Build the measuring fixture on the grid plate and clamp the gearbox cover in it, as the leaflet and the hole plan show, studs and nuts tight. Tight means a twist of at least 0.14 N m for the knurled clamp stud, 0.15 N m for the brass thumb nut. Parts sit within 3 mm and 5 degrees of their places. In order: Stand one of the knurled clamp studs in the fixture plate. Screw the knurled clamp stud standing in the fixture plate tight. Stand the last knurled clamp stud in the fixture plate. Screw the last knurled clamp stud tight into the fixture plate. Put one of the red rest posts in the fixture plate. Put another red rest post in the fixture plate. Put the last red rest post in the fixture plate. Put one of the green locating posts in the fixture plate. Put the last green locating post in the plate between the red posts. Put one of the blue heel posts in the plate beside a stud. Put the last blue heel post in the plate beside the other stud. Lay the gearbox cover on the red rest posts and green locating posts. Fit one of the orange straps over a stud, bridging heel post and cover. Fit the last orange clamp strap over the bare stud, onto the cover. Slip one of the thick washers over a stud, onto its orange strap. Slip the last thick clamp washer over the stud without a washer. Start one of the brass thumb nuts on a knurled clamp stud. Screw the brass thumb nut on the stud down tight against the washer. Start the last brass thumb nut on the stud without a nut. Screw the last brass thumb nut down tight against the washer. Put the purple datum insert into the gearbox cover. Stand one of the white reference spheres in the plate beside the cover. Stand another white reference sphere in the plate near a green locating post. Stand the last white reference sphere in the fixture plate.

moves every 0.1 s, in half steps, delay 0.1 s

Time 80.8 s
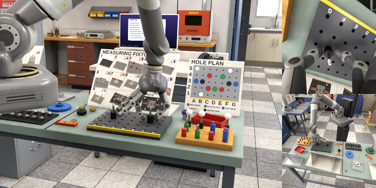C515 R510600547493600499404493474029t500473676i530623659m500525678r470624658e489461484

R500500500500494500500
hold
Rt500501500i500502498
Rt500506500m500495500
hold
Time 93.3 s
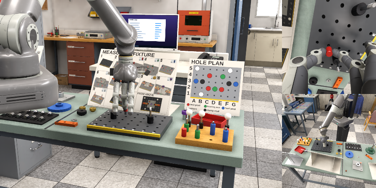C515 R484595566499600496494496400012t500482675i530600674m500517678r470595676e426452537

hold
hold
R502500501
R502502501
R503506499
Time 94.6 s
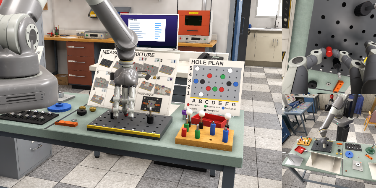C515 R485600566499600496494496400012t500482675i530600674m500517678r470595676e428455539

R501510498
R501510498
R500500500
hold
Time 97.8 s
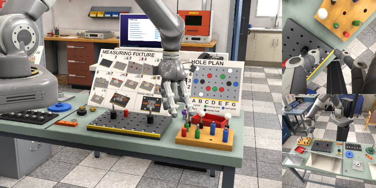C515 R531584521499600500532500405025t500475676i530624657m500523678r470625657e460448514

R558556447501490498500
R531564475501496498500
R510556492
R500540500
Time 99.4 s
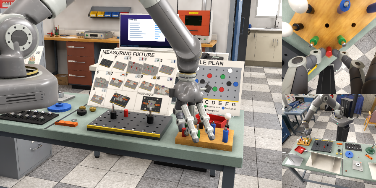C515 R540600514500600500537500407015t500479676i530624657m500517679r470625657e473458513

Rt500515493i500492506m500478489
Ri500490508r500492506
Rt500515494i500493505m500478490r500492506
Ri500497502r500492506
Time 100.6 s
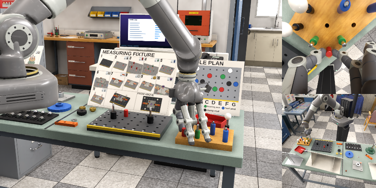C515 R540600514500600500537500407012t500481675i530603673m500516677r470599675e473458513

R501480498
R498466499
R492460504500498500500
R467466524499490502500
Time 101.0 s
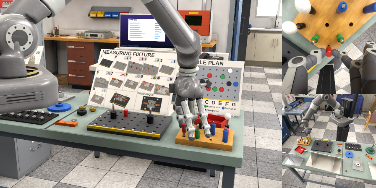C515 R539594514500600500537500407012t500481675i530603673m500516677r470598675e470454512

R440478542497482501500
R422490551498478499500
R415498554498474499500
R416500552497472501500
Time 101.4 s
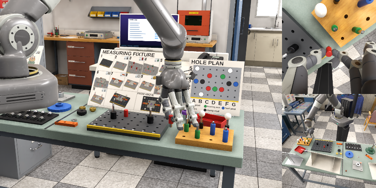C515 R524591525501600499552499415012t500481675i530603673m500516677r470598675e459447514

R415498551497474501500
R415496554498474499500
R418498553498474499500
R431504545497480501500
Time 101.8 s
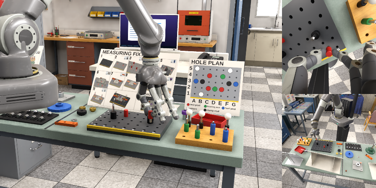C515 R505591536502600498568497427012t500481675i530603673m500516677r470598675e448443517

R445512535499486502500
R469518517500492500500
R488520504
hold
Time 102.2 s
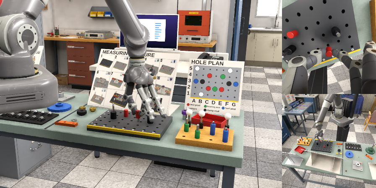C515 R497594541503600497573496432012t500481675i530603673m500516677r470598675e445443520

R500504500
hold
hold
R501500498
R501504498503500499500
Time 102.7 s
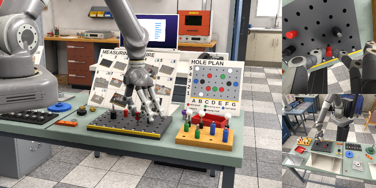C515 R497595541502600497573496432012t500481675i530603673m500516677r470598675e445444520

R500508500504500501500
R500510500
R500512500
R500512500
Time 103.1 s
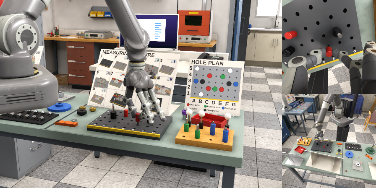C515 R497597541502600499573498432012t500481675i530603673m500516677r470598675e447445520

R500512500
R500510500
R500510500
R498510499
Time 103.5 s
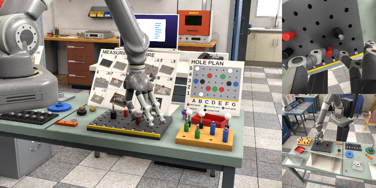C515 R497599541502600499573498432012t500481675i530603673m500516677r470598675e449446521

R499512497
R500512500
R500500500
hold
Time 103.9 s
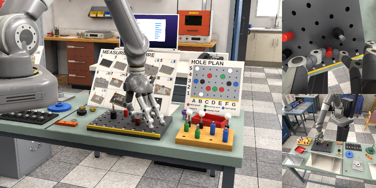C515 R497601541502600499573498432012t500481675i530603673m500516677r470598675e450447521

hold
hold
hold
hold
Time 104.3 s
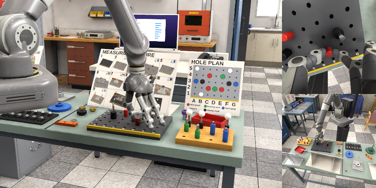C515 R497601541502600499573498432012t500481675i530603673m500516677r470598675e450447521

Rt500513495i500506496m500479491
Rt500506498i500502499m500490497
Rt500499500i500501500m500500501
Rt500498500m500501500
Rt500497500m500503500
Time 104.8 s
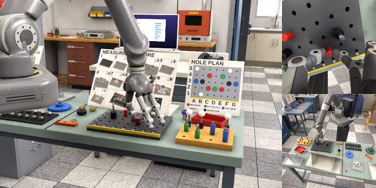C515 R497601541502600499573498432015t500479675i530603673m500518678r470598675e449447521

Rt500497500i500499501m500503499
Rt500497500i500501499m500504500r500503498
Ri500507496m500503500r500509495
Ri500513491r500515491
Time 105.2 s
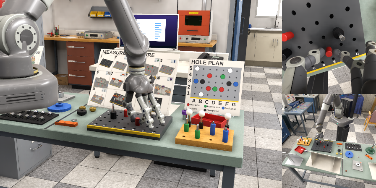C515 R497601541502600499573498432022t500476675i530604672m500521678r470601674e450447521

R500492500t500499500i500516488m500502500r500516490
R501482498t500499500i500513489r500514490
R502466497i500510492r500510492
R508446496i500506495
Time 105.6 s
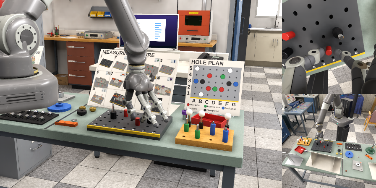C515 R497597541502600499573498432024t500475675i530621660m500523678r470618663e447444520

R538442487500504500500r500505496
R577456475500508500500
R610476466499512502500i500503497r500505496
R625492462499516502500r500505496
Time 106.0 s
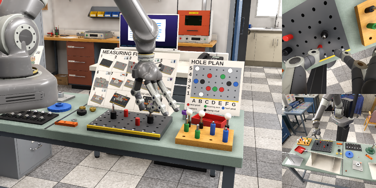C515 R512587536502600499569498428025t500475675i530621660m500523678r470621660e450443515

R628498461502516501500
R628500461502516501500
R627502458500518500500
R627502456500518500500r500502498
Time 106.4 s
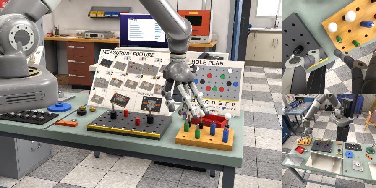C515 R541587527500600499559499419025t500475675i530622659m500523678r470623658e467453514

R624500456500516500500
R624500456503516499500
R618512462503516499500
R606528465501512498500
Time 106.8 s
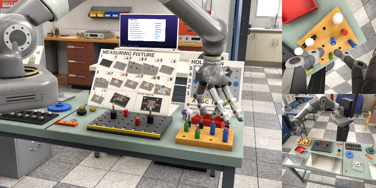C515 R568588518499600500548500412025t500475675i530622659m500523678r470623659e484468510

R575544476501508498500
R534554489
R508548498
R499534502
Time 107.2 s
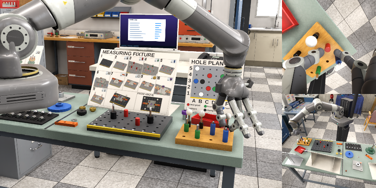C515 R578598514499600500545501411025t500475675i530622659m500523678r470623659e492481508

R497518501
hold
R499500502
R499500502
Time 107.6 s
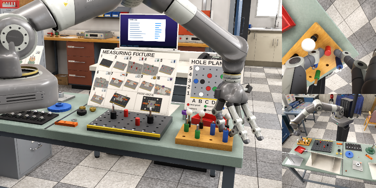C515 R578601514500600500545500411025t500475675i530622659m500523678r470623659e492482508

Ri500502498r500502498
R502500501t500504500m500495500
R502500504
Ri500503497
R499500502t500504500m500495500
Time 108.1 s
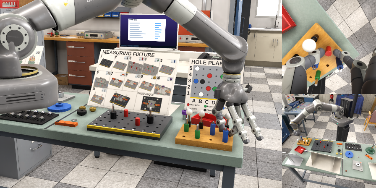C515 R578601515500600500545500411018t500478675i530621660m500519678r470622660e492482508

Rt500504500m500495500
Rt500499500m500499500
Rt500505498i500502498m500491496r500501499
Rt500510496i500498501m500482492r500497502
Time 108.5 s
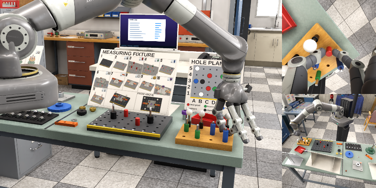C515 R578601515500600500545500411015t500479676i530620661m500517678r470622660e492482508

Rt500515494i500495504m500478490r500493505
Ri500493505r500492506
Ri500495504m500479491r500495504
Rt500514495i500497502r500498501
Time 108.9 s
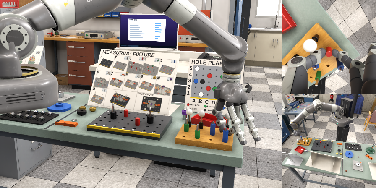C515 R578601515500600500545500411012t500480675i530609670m500516677r470609670e492482508

hold
R500494500i500500499
R502484501i500501499r500502498
R501468503
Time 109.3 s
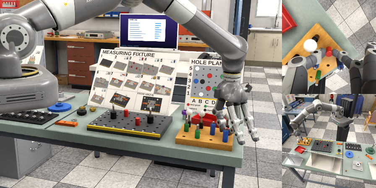C515 R578599515500600500545500411012t500481675i530604673m500516677r470603673e492481508

R498452503
R487434505498496499500
R468418512500488500500
R435426524500472500500
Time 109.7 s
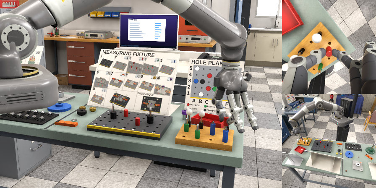C515 R575586517500600500549500413012t500481675i530603673m500516677r470602674e486471508

R404452531497454501500
R382478538497444501500
R375492538497440501500
R376500537499438502500
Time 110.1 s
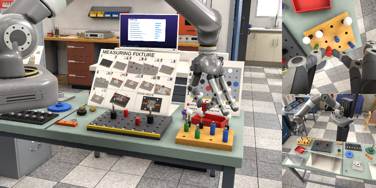C515 R551579524502600499579498438012t500481675i530603673m500516677r470602674e470452509

R378502538499438502500
R377502539499438502500
R375500538497440501500
R375498538498440499500
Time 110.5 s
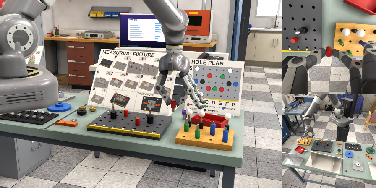C515 R524579533503600500598497481012t500481675i530603673m500516677r470602674e457441506

R377496539500438500500
R378496541499438502500
R378500541499440502500
R385514538500446500500
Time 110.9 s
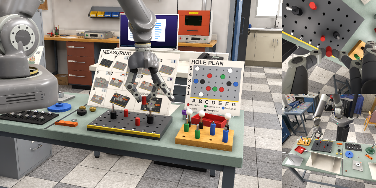C515 R496579542504600501596496528012t500481675i530603673m500516677r470602674e444433503

R394534535500452500500
R420554525499466502500
R455566513501482503500
R482558505
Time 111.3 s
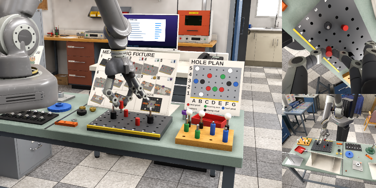C515 R478589547504600501585496553012t500481675i530603673m500516677r470602674e443435509

R496538499
R498520499
hold
hold
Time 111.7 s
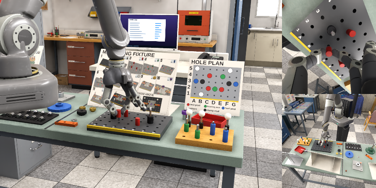C515 R478595547503600502585497553012t500481675i530603673m500516677r470602674e446438512

hold
hold
hold
R502502501498500499500
R501506498
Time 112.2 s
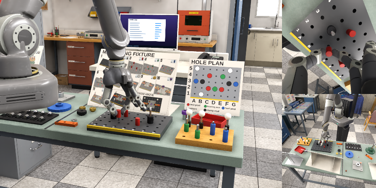C515 R478595547503600502585496553012t500481675i530603673m500516677r470602674e445438512

R500510500497500501500
R500510500
R500510500
R498512499
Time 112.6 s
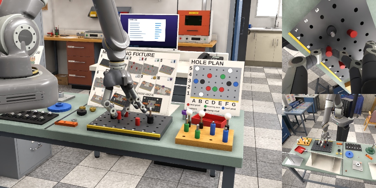C515 R478597547503600500585497553012t500481675i530603673m500516677r470602674e446440514

R500512500
R500510500
R500508500
R500510500
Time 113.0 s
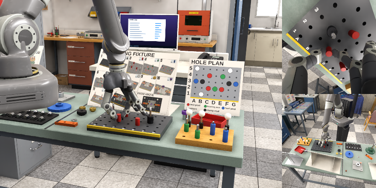C515 R478600547503600500585497553012t500481675i530603673m500516677r470602674e447442516

R500510500
R500510500
R500500500
hold
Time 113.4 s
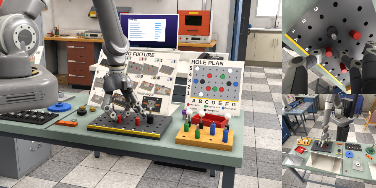C515 R478601547503600500585497553012t500481675i530603673m500516677r470602674e448442516

hold
hold
hold
R500500500
Rt500512495i500506496m500480492r500506497
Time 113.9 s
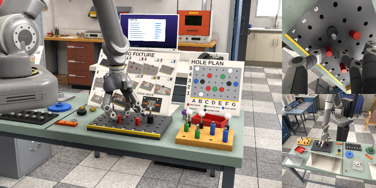C515 R478601547503600500585497553012t500481675i530603673m500516677r470602674e448442516

Rt500506498i500502499m500491497r500503499
Rt500499500i500501500m500501500r500499500
Rt500498500m500502500
Rt500497500m500502500
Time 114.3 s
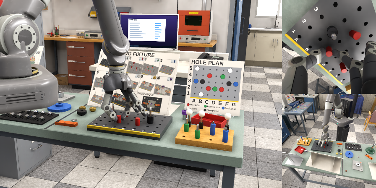C515 R478601547503600500585497553016t500479675i530603673m500518678r470599675e448442516

Rt500496500i500499501m500503500
Ri500503498m500504500r500509495
Rt500498500i500507496r500514492
Rt500499500i500512491r500518488
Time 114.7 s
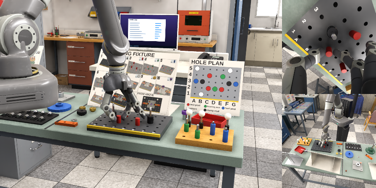C515 R478601547503600500585497553023t500476675i530606672m500522678r470602674e448442516

R500494500t500499500i500515489r500518487
R500484500
R498466499i500510492
R499450497r500505496
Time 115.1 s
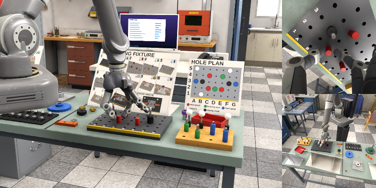C515 R478597547503600500585497553024t500475675i530621661m500523678r470617664e446440514

R517438490500504500500r500505496
R540432481500508500500i500502498r500505496
R571450466499520502500r500505496
R597480450499534502500r500505496
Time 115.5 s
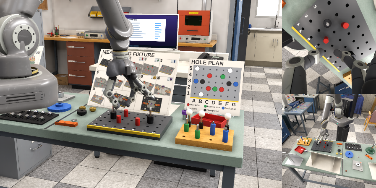C515 R486584543503600500589497546024t500475675i530623659m500523678r470621660e443434505

R611498443499540502500i500502498
R614500442501542503500i500503497
R613498444501542503500r500502498
R616498446500540500500
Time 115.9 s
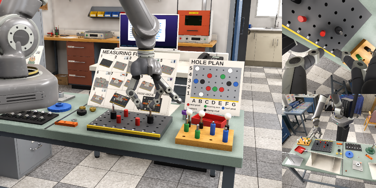C515 R511583530501600500599499516024t500475675i530622659m500523678r470623659e455438502

R615498448500540500500
R611498447500542500500i500504496r500503497
R608500445500542500500
R607504442500540500500
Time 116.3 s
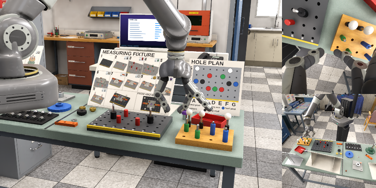C515 R536583519500600499599500484024t500475675i530622659m500523678r470623659e467445501

R590526450501530498500
R564556466501516498500
R536566483
R512560496499502497500
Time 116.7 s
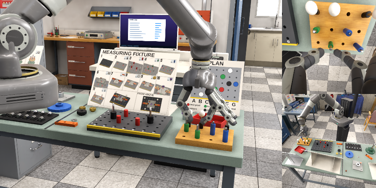C515 R551593510499600500595501469024t500475675i530622659m500523678r470623659e480457501

R501544503
R496530502
R497516501
R500506500
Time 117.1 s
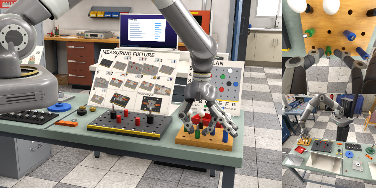C515 R551600511500600499595500469024t500475675i530622659m500523678r470622659e483461502

hold
hold
R499500502t500504500i500502498m500495500r500502498
R501500503
Rm500495500
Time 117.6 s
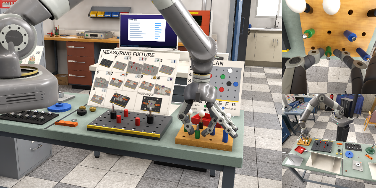C515 R551600511500600500595500469019t500477675i530621660m500520678r470622660e483461502

Rt500504500i500503497m500495500
Rt500504500m500495500
Rt500502499m500496498
Rt500507497i500501499m500487494r500500499
Rt500512495i500497502m500479490r500496503
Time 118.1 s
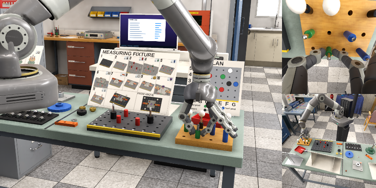C515 R551600511500600500595500469014t500479675i530620661m500516678r470621661e483461502

Rt500514494i500494505m500478490r500493506
Ri500493505r500494505
Rt500514495i500495503r500495503
Ri500496503r500496503
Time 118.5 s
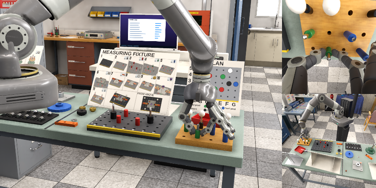C515 R551601511500600500595500469012t500480675i530611668m500516677r470611668e483461502

R500498500i500493504r500498502
R500490500
R500478500i500497502
R499460502i500495502r500498501
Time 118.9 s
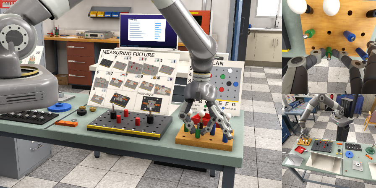C515 R551598511500600500595500469012t500481675i530605672m500516677r470608670e482460502

R495446504r500496502
R482432516500496500500
R468430534500492500500i500495502r500496502
R447452556500484500500i500494503r500495502
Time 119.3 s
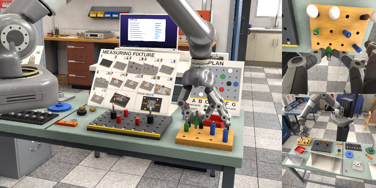C515 R548584515501600500596499471012t500481675i530599674m500516677r470604672e474451501

R431482574500478500500
R423498581498476499500i500497501r500495502
R421502581498474499500r500494502
R421502577500474500500
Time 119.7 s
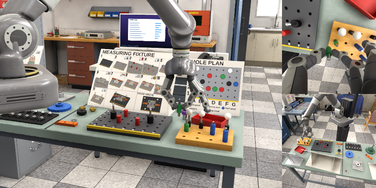C515 R531582532502600500599498489012t500481675i530594676m500516677r470597675e463445506

R422502575500474500500
R424500576500474500500
R426500578500474500500
R426502578500476500500
